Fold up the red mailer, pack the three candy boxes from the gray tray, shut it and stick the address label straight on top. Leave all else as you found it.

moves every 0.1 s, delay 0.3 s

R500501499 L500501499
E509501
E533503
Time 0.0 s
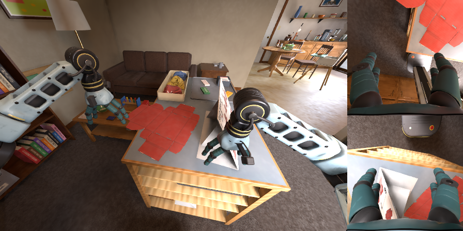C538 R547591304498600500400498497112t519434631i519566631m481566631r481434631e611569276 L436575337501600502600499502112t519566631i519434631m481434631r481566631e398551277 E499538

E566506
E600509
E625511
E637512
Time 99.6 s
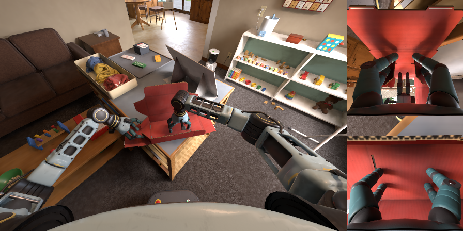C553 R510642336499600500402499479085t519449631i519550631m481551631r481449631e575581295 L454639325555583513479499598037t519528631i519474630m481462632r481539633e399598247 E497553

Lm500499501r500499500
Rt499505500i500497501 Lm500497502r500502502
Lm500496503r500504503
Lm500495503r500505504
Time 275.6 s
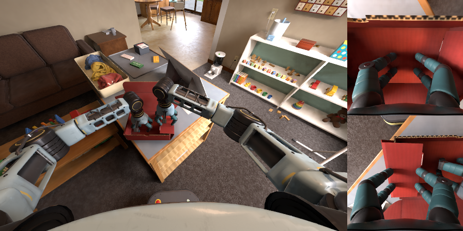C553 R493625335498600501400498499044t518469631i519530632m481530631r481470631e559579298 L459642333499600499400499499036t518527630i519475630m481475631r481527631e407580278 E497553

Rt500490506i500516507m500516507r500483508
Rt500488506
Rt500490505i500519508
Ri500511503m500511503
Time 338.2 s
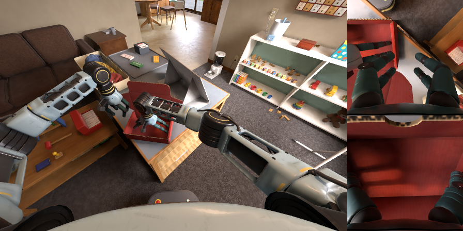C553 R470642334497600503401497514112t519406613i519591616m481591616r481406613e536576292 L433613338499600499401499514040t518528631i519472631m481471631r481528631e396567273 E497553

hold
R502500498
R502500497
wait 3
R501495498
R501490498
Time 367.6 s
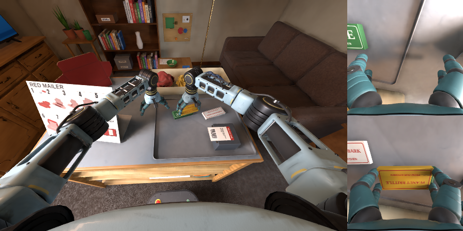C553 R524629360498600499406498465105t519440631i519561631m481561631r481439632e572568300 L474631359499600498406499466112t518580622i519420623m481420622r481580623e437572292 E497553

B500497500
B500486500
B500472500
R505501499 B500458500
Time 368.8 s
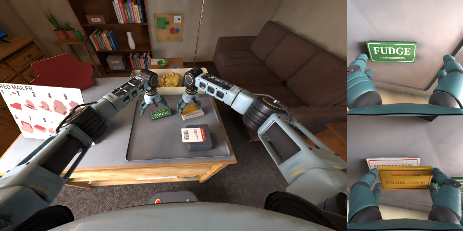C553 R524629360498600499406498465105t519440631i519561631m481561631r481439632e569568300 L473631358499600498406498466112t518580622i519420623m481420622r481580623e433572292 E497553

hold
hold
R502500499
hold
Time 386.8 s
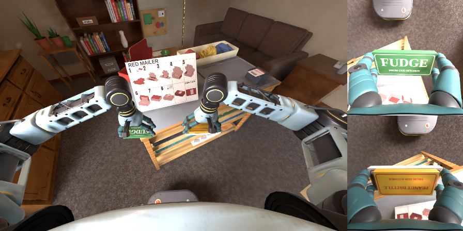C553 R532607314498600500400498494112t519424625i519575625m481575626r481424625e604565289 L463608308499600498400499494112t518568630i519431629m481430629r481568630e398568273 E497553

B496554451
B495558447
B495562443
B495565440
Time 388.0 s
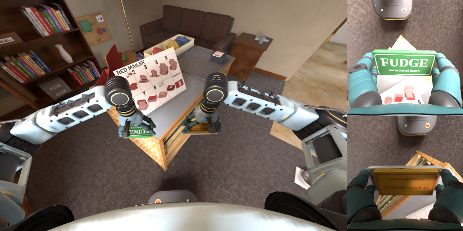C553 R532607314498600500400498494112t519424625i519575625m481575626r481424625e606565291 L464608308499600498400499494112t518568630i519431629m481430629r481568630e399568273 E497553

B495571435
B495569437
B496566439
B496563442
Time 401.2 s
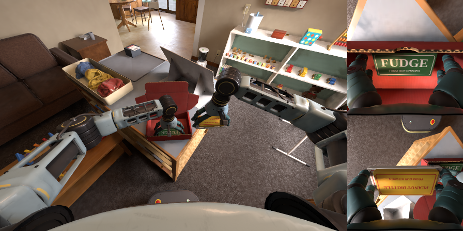C553 R544608322498600500400498494112t519424625i519575625m481575626r481424625e609564282 L496642326499600498400499494112t518579623i519421623m481421623r481578623e430578289 E497553

L500465499
L500459499
L499458499
L499464499
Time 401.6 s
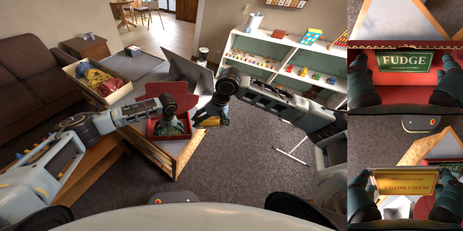C553 R544608322498600500400498494112t519424625i519575625m481575626r481424625e609564282 L496638326499600498400499494112t518579623i519421623m481421623r481579623e429577289 E497553

L499472499
L500484499
L500492499
hold
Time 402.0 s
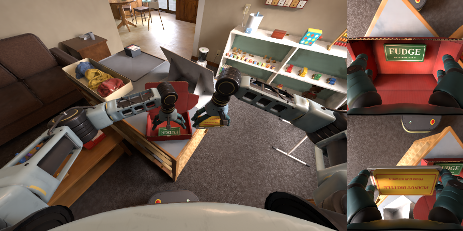C553 R544608322498600500400498494112t519424625i519575625m481575626r481424625e609564282 L496624326499600499400499494112t518579623i519421623m481421623r481579623e428572291 E497553

L499500499
hold
hold
hold
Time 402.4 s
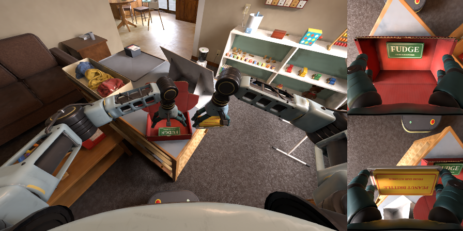C553 R544608322498600500400498494112t519424625i519575625m481575626r481424625e609564282 L496620326499600498400499494112t518579623i519421623m481421623r481579623e428571291 E497553

hold
L499501499
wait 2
L490496498501503500500t500488508i500515508m500515508r500488508
L481490497501506499500
L469482495502511498500t500487506i500514506m500515506r500487506
L461477494502514497500t500485502i500511502m500512502r500485502
L457476495502517497500t500487501i500513501m500513501r500487501e458486487
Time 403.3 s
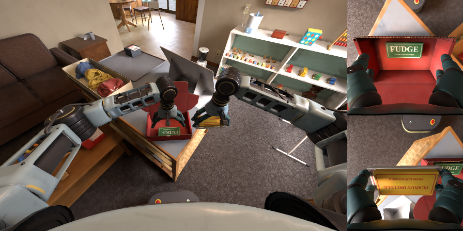C553 R544608322498600500400498494112t519424625i519575625m481575626r481424625e609564282 L495619326499600499400499495112t518574627i519427627m481427627r481574627e428570291 E497553

R498500499 L457477496502519497500t500488500i500513500m500512500r500488500
R492500501 L458480497502521496500t500489500i500512500m500512500r500488500
R485500503 L460481498502521496500t500489500i500512500m500511500r500488500
R474501507501500500500 L461482498502521496500t500489500i500512500m500512500r500488500
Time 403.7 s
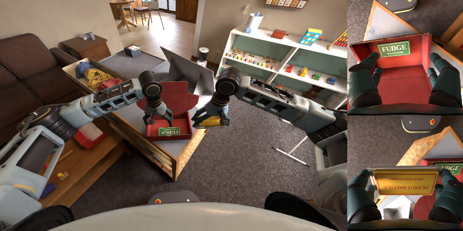C553 R544608322498600500400498494112t519424625i519575625m481575626r481424625e610564282 L483612325502600501401502511097t519556631i519443631m481443631r481557631e416568288 E497553

R465501509 L463482500502521497500t500489500i500512500m500512500r500488500
R460502511502500500500 L465483501502521497500t500489500i500512500m500511500r500488500
R458502512 L468483503502521497500t500488500i500512500m500511500r500488500
R459503512502500500500 L471483505503521496500t500488500i500512500m500512500r500488500
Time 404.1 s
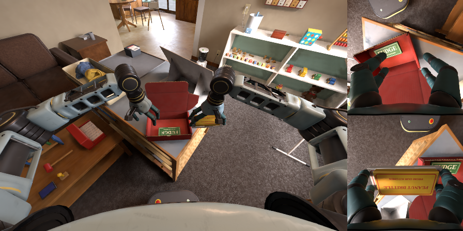C553 R539608323498600500400498494112t519424625i519575625m481575626r481424625e606564285 L470605324508600503406506535069t519542631i519457631m481457631r481544631e403564282 E497553

R460503512 L474482507503521496500t500495500i500511500m500511500r500489500
R461504513502500500500 L477481510503521496500t500494500i500505500m500505500r500495500
R462505513 L478480512502521496500t500498500
R463506515502500501500 L480478514503521496500t500494498i500506498m500507498r500494498
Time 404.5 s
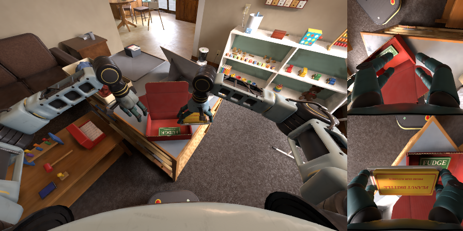C553 R525608327499600501400499494112t519424625i519575625m481575626r481425625e595566293 L459600326513599504418509557041t519528631i519470631m481470631r481530631e396562275 E497553

R464507516503500501500i500480507r500523508 L481478516503521496500t500499500i500501500m500502500r500499500
R463511518 L484478517503521497500t500496499i500506499m500506499r500494499
R462514518503500501500 L487480517503521497500t500501501i500499501m500499501r500500501
R463519518503500501500 L490482518503521496500m500499500
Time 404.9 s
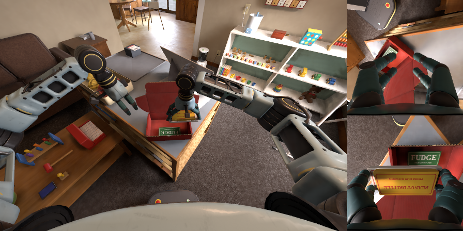C553 R513610332499600502400499494112t519424625i519575625m481575626r481425625e583567298 L452593330519598503435510575031t519523631i519476631m481476631r481524631e393559273 E497553

R467523516503500501500 L494486517503521496500
R476527512 L499491518503521496500t500501500i500499500r500501500
R486530508503500501500 L504497519504521496500
R495535505e491509498 L513506526504520496500
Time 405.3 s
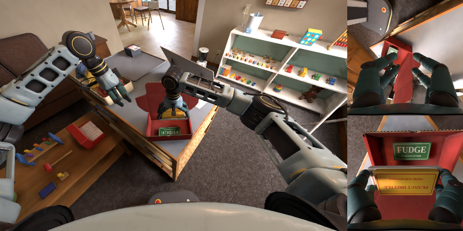C553 R500615339498600504400499494112t519424625i519575625m481575626r481425625e570567301 L447586336523597500456511589031t519523631i519476631m481476631r481523631e395557275 E497553

R500538503 L519514532504520497500
R502537502 L522517533503517497500
R502530502 L520517528503513498500
R501519501 L514511517502508499500
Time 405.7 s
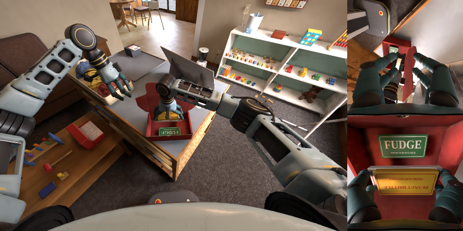C553 R495625342498600506400499494112t519424625i519575625m481575626r481425625e563570300 L449585344528596497479509597032t519524631i519476631m481476631r481524631e400556280 E497553

R501509499
L503502501
hold
hold
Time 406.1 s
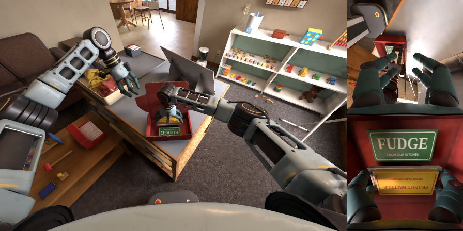C553 R495634342498600507400498494112t519424625i519575625m481575626r481425625e561574299 L454590353530595494494508600032t519524631i519476631m481476631r481524631e410556286 E497553

hold
hold
R501500499
R502500499 L502500498
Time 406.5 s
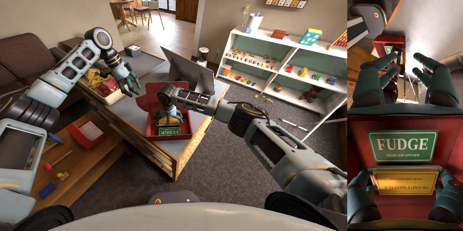C553 R495635342498600507400498494112t519424625i519575625m481575626r481425625e561574299 L454590354530595495494507600032t519524631i519476631m481476631r481524631e411556287 E497553

hold
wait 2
R501500499
hold
hold
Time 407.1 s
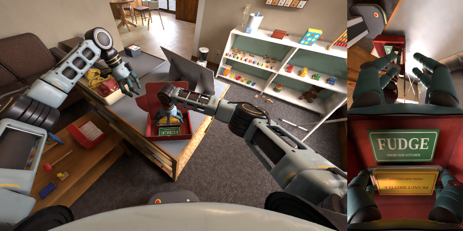C553 R495635342498600507400498494112t519424625i519575625m481575626r481425625e562574299 L455590353530595495494507600032t519524631i519476631m481476631r481524631e411556287 E497553

R501505499
R501509500
R501513500499500500500
R501514500
R501515500
R500514500
R500510500
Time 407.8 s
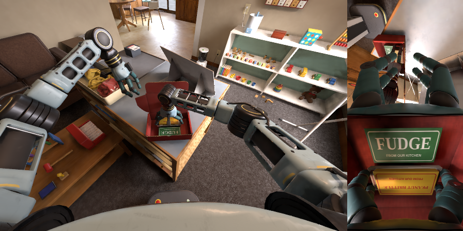C553 R495637343498600507400498494112t519424625i519575625m481575626r481425625e561575299 L455590353530595495494507600032t519524631i519476631m481476631r481524631e411557287 E497553

hold
hold
R501501499500500500500
hold
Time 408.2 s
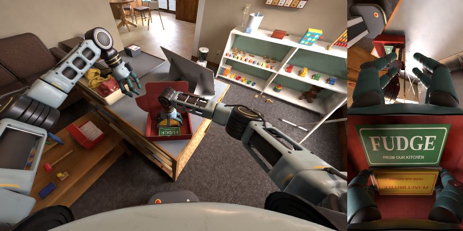C553 R495642343498600506400498494112t519424625i519575625m481575626r481425625e559576298 L455590353530595495494507600032t519524631i519476631m481476631r481524631e411556287 E497553

hold
Rt500505502i500490504m500491504r500511505
Rt500499500i500499500m500499500r500499500
Rt500498498i500502498m500502498r500498498
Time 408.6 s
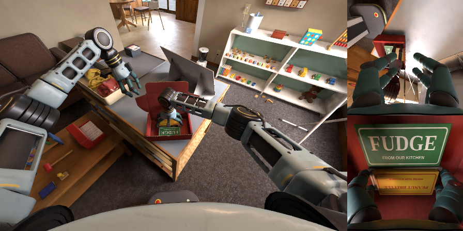C553 R495642343498600506400499494112t519424625i519575625m481575626r481425625e559576298 L455590354530595495494507600032t519524631i519476631m481476631r481524631e411557287 E497553

Rt500496497i500504497m500504497r500496497
Rt500491495i500510494m500511493r500491495
Rr500492495
Rm500507496r500494496
Rr500497498
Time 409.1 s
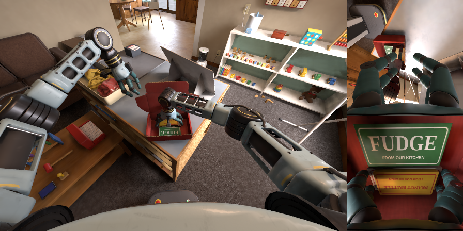C553 R495642343498600506400499494112t519422623i519577624m481577624r481422624e559577298 L455590353530595495494507600032t519524631i519476631m481476631r481524631e411557287 E497553

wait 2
R501496499
R501489499
R501478497
R501466495
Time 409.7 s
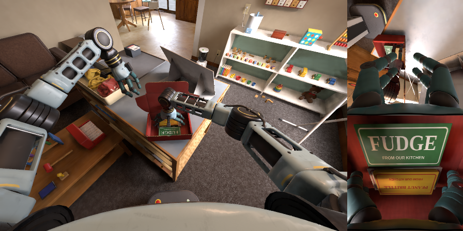C553 R495642343498600506400498494112t519413619i519586619m481587618r481414619e559577298 L455590353530595495494507600032t519524631i519476631m481476631r481524631e411557287 E497553

R501458491499500500500
R502454488498500500500e509480507
R502458487
R501466486498500500500
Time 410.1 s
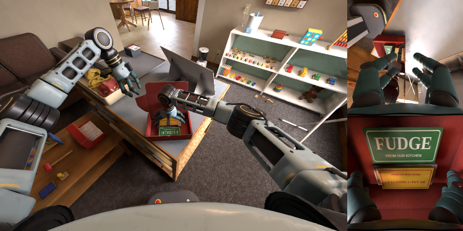C553 R495636343498600506400498494112t519413619i519586619m481587618r481414618e561575299 L455590353530595495494507600032t519524631i519476631m481476631r481524631e411557287 E497553

R501477489
R501487493
hold
R501499498499500499500
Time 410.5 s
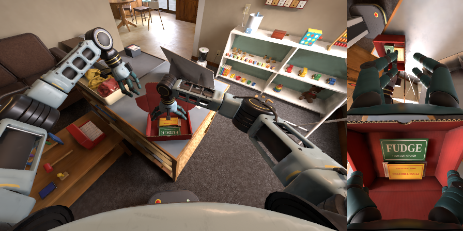C553 R496622339498600505400498494112t519413619i519586619m481587618r481414618e564569301 L455590353530595495494507600032t519524631i519476631m481476631r481524631e411557287 E497553

hold
hold
R509496496500497501500t500506503i500494504m500494503r500506504
R518490492501494501500t500512507i500488508m500488507r500513508
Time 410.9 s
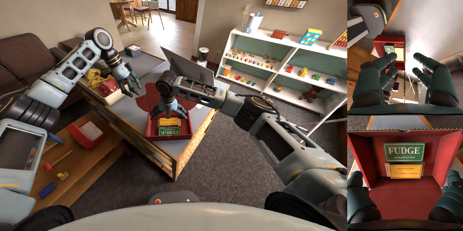C553 R496618337498600504400498494112t519413619i519586619m481587618r481414618e565568301 L455590354530595495494507600032t519524631i519476631m481476631r481524631e411557287 E497553

R531483488501490502500t500512507m500488507
R539478486501487502500t500512507i500491505m500489507r500509505
R542476487501484503500t500511506i500486506m500488507r500513506
R540477489501482503500t500510505i500487505m500489506r500511505
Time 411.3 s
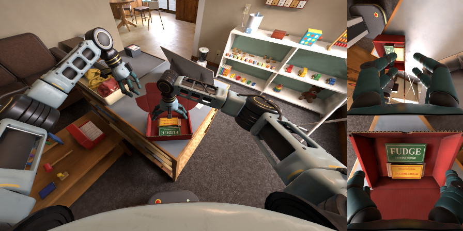C553 R498617337498600504400498491112t519419622i519581622m481582621r481418622e568568301 L455590353530595495494507600032t519524631i519476631m481476631r481524631e411557287 E497553

R537478492501480504500t500509503m500489504r500510504
R536479495501479503500t500514501i500488502m500490502r500511502
R535480497501478503500t500512500i500486501m500487500r500514501
R534482500502478503500t500511499i500487500m500488499r500513500
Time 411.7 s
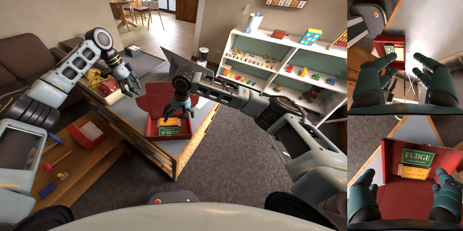C553 R510610333493600505403495475112t519433630i519567629m481568629r481432629e582566298 L455590353530595495494507600032t519524631i519476631m481476631r481524631e411557287 E497553

R531483502502479504500t500511500i500489500m500489500r500512500
R527483505502479504500t500512500i500489500m500488500r500512500
R522484507501479504500t500513500i500488500m500487500r500512500
R518483509502479503500t500512500i500489500m500488500r500512500
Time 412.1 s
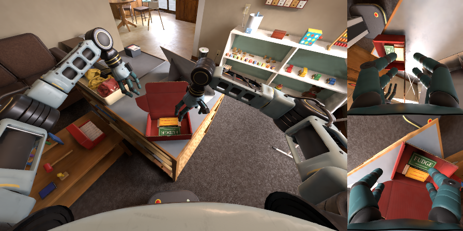C553 R521603332488599505413492452088t519448631i519553631m481554631r481446631e594564294 L455590354530595495494507600032t519524631i519476631m481476631r481524631e411557287 E497553

R515483510502479503500t500512500i500489500m500488500r500512500
R514482511502479504500t500512500i500488500m500488500r500512500
R513482512502479504500t500505500i500488500m500488500r500512500
R513482513502479504500t500505500i500495500m500494500r500505500
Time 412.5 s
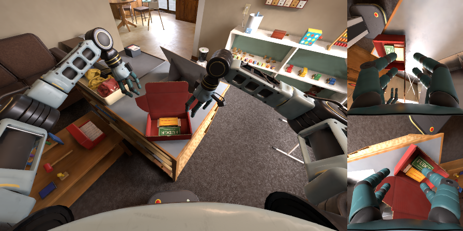C553 R529597334482598503427489432060t519464631i519540631m481540631r481460631e600562291 L455590354530595495494507600032t519524631i519476631m481476631r481524631e411557288 E497553

R512482514502479504500i500494500m500495500r500505500
R512483515502479504500i500496499m500497499r500503499
R511485516503479504500t500506498i500489497m500490497r500511497
R510489516503479503500t500502499i500496499m500496499r500504499e494491506
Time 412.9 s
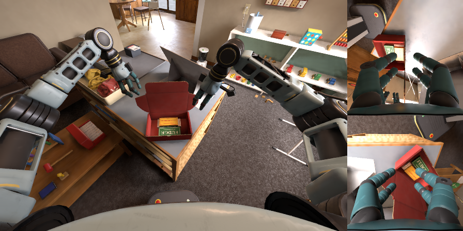C553 R533591338477597500447488416038t519473631i519528631m481528631r481472631e602560290 L455590354530595495494507600032t519524631i519476631m481476631r481524631e411557287 E497553

R509493517503479503500t500499501i500501501m500500501r500500501 Le501495501
R506497519503479504500t500497501
R499504524503479504500 L500500499
R491511528503479504500i500501500
